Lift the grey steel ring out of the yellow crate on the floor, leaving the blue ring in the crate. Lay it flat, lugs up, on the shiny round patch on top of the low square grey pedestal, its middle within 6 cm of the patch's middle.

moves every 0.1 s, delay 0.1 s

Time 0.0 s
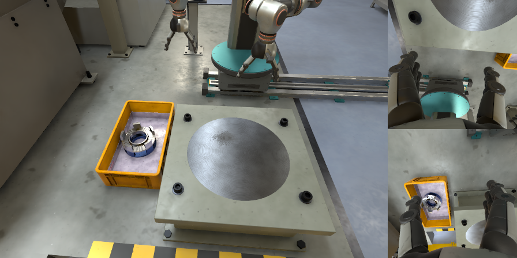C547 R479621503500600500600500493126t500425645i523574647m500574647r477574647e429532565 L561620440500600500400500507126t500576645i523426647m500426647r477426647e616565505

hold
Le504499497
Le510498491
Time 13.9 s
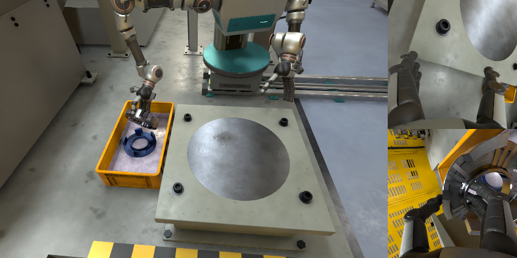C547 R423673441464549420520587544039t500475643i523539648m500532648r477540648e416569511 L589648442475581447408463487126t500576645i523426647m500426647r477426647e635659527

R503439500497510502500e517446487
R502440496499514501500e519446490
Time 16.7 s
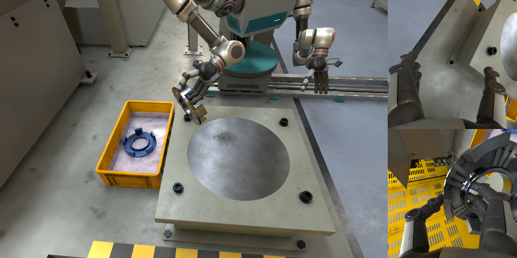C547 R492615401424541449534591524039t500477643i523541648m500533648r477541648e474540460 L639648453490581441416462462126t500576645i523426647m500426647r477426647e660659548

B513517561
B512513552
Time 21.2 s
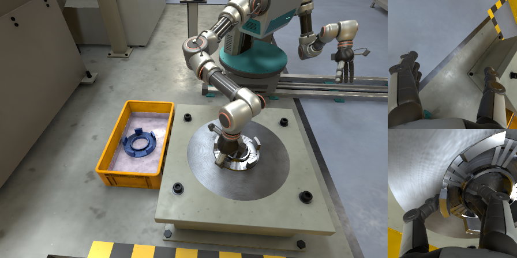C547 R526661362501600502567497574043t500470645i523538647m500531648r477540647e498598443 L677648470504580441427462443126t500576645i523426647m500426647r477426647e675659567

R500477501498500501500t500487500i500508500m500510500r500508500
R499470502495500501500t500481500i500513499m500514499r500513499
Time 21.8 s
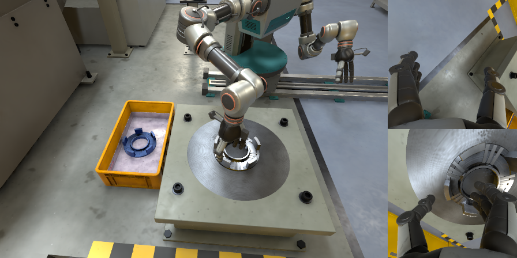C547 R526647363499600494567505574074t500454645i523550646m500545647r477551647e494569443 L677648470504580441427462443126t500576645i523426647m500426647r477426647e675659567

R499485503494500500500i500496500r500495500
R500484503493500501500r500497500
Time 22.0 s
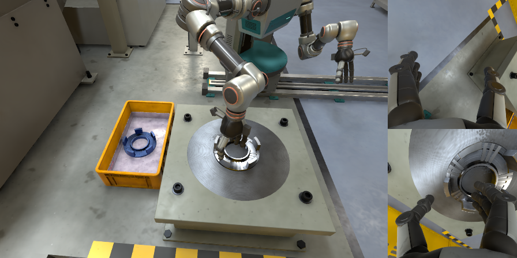C547 R526644363498599490567509574076t500453645i523549647m500546647r477549647e495560444 L678648470504580441427462443126t500576645i523426647m500426647r477426647e675659567

R502479508490500502500
R502475514487500503500
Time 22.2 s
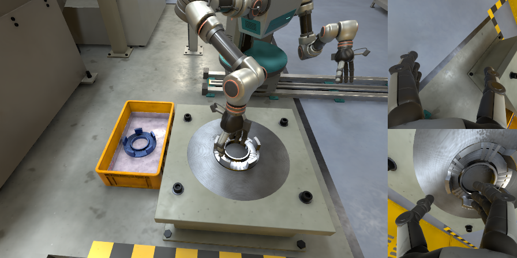C547 R526641364498599484566513574076t500453645i523547647m500546647r477547647e495553446 L678648470504580441427462443126t500576645i523426647m500426647r477426647e675659567

R502477518487500503500
R503486518490500502500
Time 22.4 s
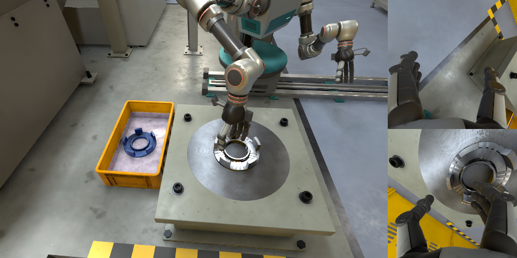C547 R527635366495597475566522572076t500453645i523547647m500546647r477547647e495543451 L678648470504580441427462443126t500576645i523426647m500426647r477426647e675659567

R502494512494500500500
hold
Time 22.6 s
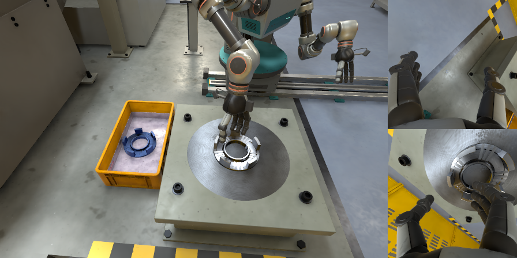C547 R527632370493594467566529570076t500453645i523547647m500546647r477547647e495536456 L678648470504580441427462443126t500576645i523426647m500426647r477426647e675659567

hold
hold
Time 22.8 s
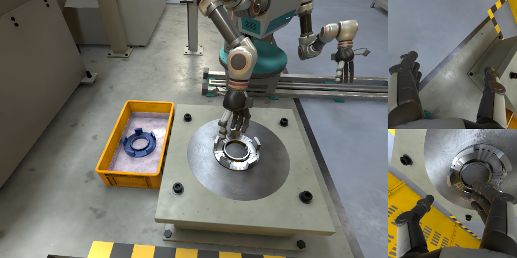C547 R527631371494593465566530569076t500453645i523547647m500546647r477547647e494534457 L677648470504580441427462443126t500576645i523426647m500426647r477426647e675659567

hold
hold
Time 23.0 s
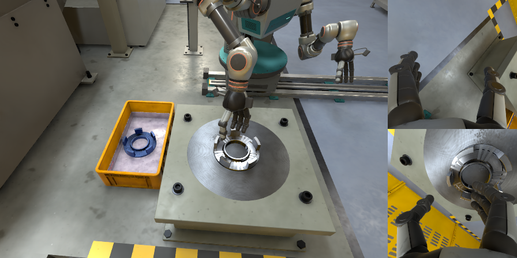C547 R527631371494593465566530569076t500453645i523547647m500546647r477547647e494534457 L678648470504580441427462443126t500576645i523426647m500426647r477426647e675659567

hold
hold
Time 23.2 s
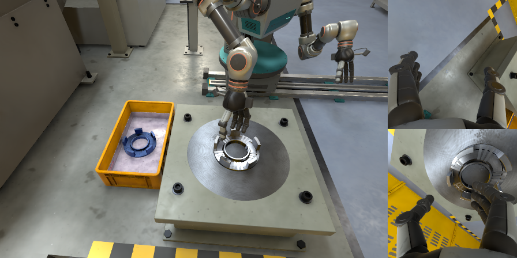C547 R527631371494593465566530569076t500453645i523547647m500546647r477547647e494534457 L677648470504580441427462443126t500576645i523426647m500426647r477426647e675659567

hold
hold
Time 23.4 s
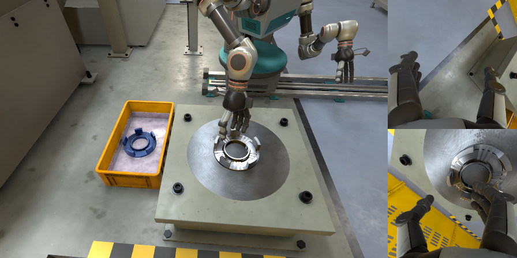C547 R527631371494593465566530569076t500453645i523547647m500546647r477547647e494534457 L677648470504580441427462443126t500576645i523426647m500426647r477426647e675659567

hold
hold
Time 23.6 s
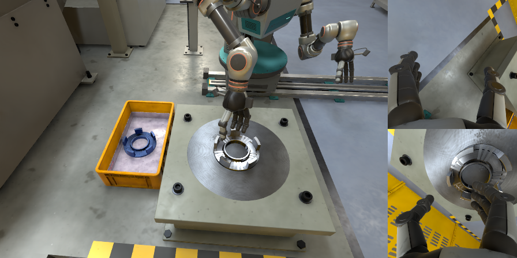C547 R527631371494593465566530569076t500453645i523547647m500546647r477547647e494534457 L677648470504580441427462443126t500576645i523426647m500426647r477426647e675659567

done
